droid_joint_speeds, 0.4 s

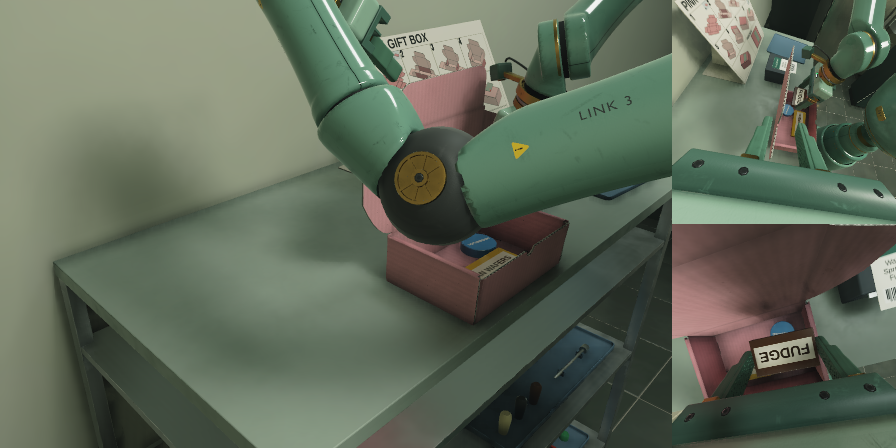R joints 101 9 -115 100 95 -81 124, 458 -4 948, 30 -2 -95, -5 -100 1, 84. L joints 59 29 -14 82 143 -139 1, 529 200 1132, -2 -76 -65, -100 0 3, 33. Torso joints 368. Base. Camera 42 743 1290, 64 -62 -45, -70 -72 1

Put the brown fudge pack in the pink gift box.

[-0.18, -0.51, 0.08, -0.64, 0.08, -0.01, -0.20, 0.29, 0.00, 0.00, 0.00, 0.00, 0.00, 0.00, 0.00, 0.70, 0.000, 0.000, 0.000, 0.000]
